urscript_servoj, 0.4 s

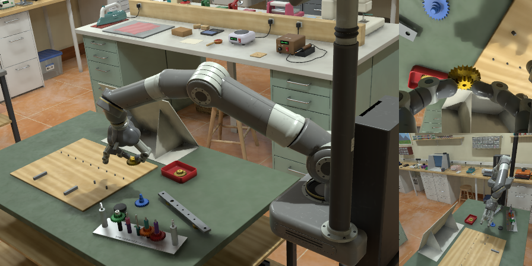R joints -29 52 -24 64 -22 71 -23, 780 116 142, 18 -31 -93, 94 34 7, 19, tips 0 -23 158, 30 97 176, 0 19 161, -30 94 177. Torso joints 781. Base. Camera -591 1182 1042, 63 -65 -43, -74 -66 -8
servoj([-0.5098, 0.9114, -0.4140, 1.1137, -0.3760, 1.2417, -0.4046])
rq_move(223)
set_thumb([0.000, -0.023, 0.158])
set_index([0.030, 0.097, 0.176])
set_middle([0.000, 0.019, 0.161])
set_ring([-0.030, 0.094, 0.177])
set_torso([0.781])
set_base([0.000, 0.000, 0.0000])

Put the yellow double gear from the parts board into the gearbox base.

servoj([-0.6726, 0.9787, -0.5386, 1.0371, -0.3798, 1.6200, 0.0743])
rq_move(249)
set_thumb([0.000, -0.016, 0.155])
set_middle([0.000, 0.007, 0.154])
set_ring([-0.030, 0.095, 0.176])
set_base([0.000, 0.000, 0.0005])
